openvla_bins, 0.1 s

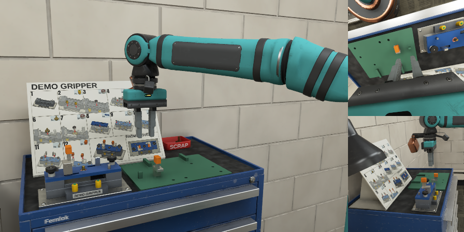R -80 46 823, -1 99 17, -90 7 -43, 25. Camera 323, 1 -98 -18

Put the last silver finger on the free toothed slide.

132 137 132 128 128 128 58
